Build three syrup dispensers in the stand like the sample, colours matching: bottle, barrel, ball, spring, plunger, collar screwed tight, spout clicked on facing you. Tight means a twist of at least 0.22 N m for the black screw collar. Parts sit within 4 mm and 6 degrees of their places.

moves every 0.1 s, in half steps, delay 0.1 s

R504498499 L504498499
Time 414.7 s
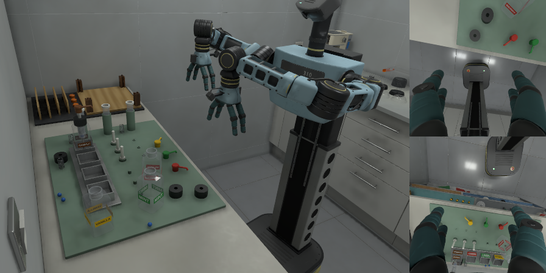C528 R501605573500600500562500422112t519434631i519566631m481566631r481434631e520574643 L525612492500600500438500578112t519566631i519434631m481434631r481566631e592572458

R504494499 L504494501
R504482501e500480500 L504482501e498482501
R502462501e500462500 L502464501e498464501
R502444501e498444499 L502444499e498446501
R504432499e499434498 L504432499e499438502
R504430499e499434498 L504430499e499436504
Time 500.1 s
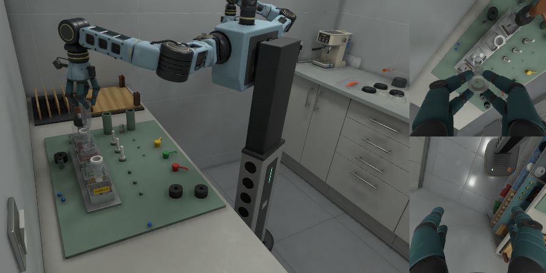C528 R535584685500600500440500420112t519434631i519566631m481566631r481434631e608553685 L410597484500600500529500596014t519516630i519485630m481485630r481516631e483555466

L502502500
L504516500
L504534498
L504554498500498498500
L504566498
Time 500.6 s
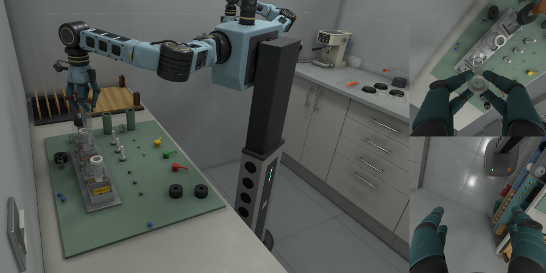C528 R535584685500600500440500420112t519434631i519566631m481566631r481434631e608553685 L410601484500600500529500596014t519516631i519485630m481485630r481516630e483555466

L504574500
L504572500
L504562500
L502546500
L502528500
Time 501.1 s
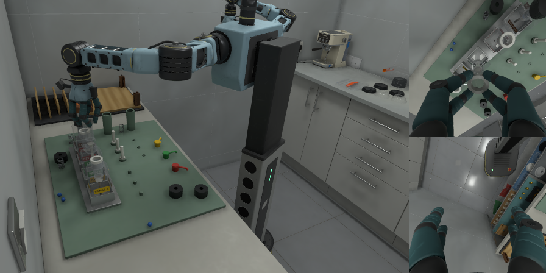C528 R535584685500600500440500420112t519434631i519566631m481566631r481434631e608553685 L410615484501600500529500596014t519516631i519485630m481485630r481516630e483555466

Lt499494498i501511496m501510496r501487495
hold
hold
hold
L504500498500500502500e502510498
L502502500500500504500e508510497
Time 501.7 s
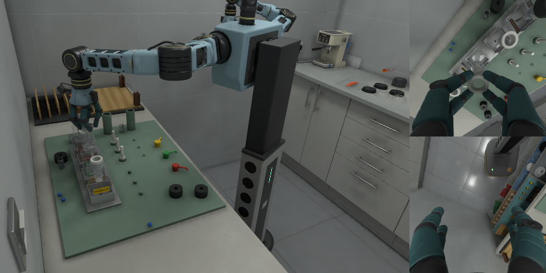C528 R535584685500600500440500420112t519434631i519566631m481566631r481434631e608553685 L410617484501600500529500596014t518516631i519485631m481485630r481516630e483555466

L502506500e504506498
L502510500500500504500
L502512500
L502514498
L502514498
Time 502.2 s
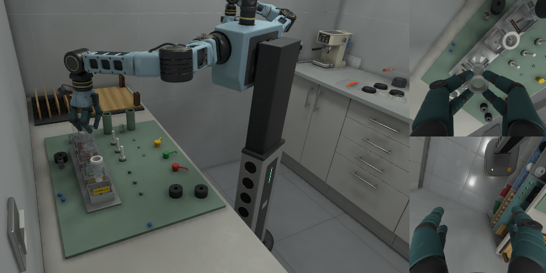C528 R535584685500600500440500420112t519434631i519566631m481566631r481434631e608553685 L410619484499600499529501596014t518516631i519485631m481485630r481516630e484556465

L502514498
L502514500
L502514500
L502514500500496500500
L504514500500488500500
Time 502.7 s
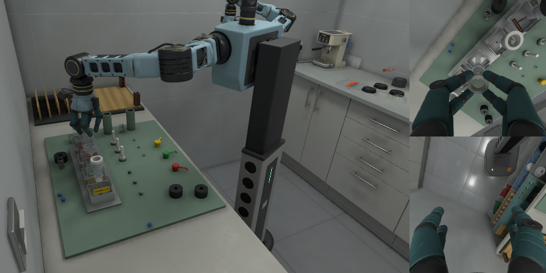C528 R535584685500600500440500420112t519434631i519566631m481566631r481434631e608553685 L410622484499600499528501596014t518516631i519485631m481485630r481516630e484556465

L504514500500480500500
L502514500500474500500
L502512500500472500500
L502512500500472500500
L502514500500472502500
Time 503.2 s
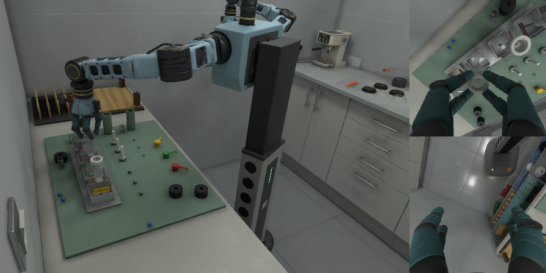C528 R535584685500600500440500420112t519434631i519566631m481566631r481434631e608553685 L410625484499600499512501599014t518516631i519485631m481485630r481516630e483556466

L502514500500472502500
L502514500500476502500
L504514500
L502514498
L502514498
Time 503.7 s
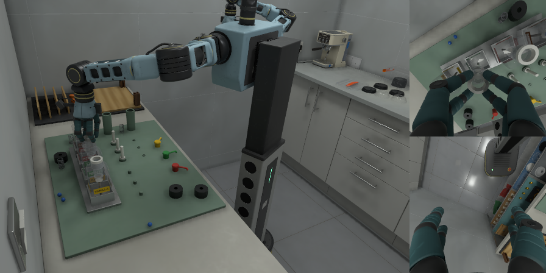C528 R535584685500600500440500420112t519434631i519566631m481566631r481434631e608553685 L410629484499600499498501600014t518516631i519485631m481485630r481516630e483556466

L502514498
L504514500
L504514500
L504514500
L502512500
